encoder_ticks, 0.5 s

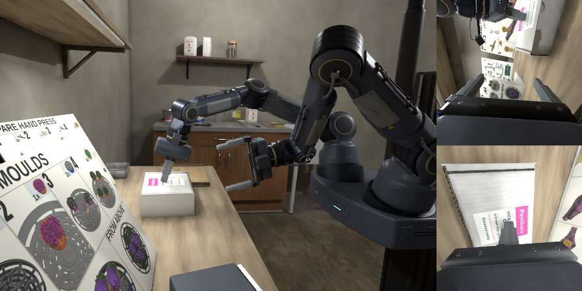R joints 2 67 36 54 -62 65 -58, 690 -85 84, 28 2 -96, 96 8 28, 0. L joints -2 54 32 128 33 -90 -134, 515 62 156, 97 8 -25, -25 -2 -97, 110. Torso joints 491. Base. Camera 628 807 346, -12 -98 -17, -99 11 3
2075,2811,2457,2661,1337,2782,1385,0,2027,2664,2412,3501,2426,1025,528,110,491,0,0,2048

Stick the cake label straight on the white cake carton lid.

2073,2806,2458,2662,1341,2788,1384,0,2029,2662,2411,3502,2425,1026,530,110,491,0,0,2048
